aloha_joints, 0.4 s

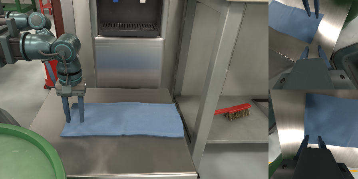R joints 48 8 12 0 -91 -94, 330 -478 470, -1 1 -100, 73 -69 -2, 32. L joints -45 50 57 26 -71 -67, 387 -316 506, -8 -52 -85, -95 29 -9, 32. Torso joints 220. Camera 56 -971 909, 64 57 -52, 68 -74 3
[-0.794, 0.050, 0.057, 0.459, -1.247, -1.169, 0.40, 0.831, 0.008, 0.012, -0.003, -1.588, -1.643, 0.40, 0.220]

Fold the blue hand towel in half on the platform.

[-0.871, 0.077, 0.084, 0.289, -1.365, -1.222, 0.40, 0.881, 0.004, 0.008, -0.007, -1.596, -1.672, 0.40, 0.220]
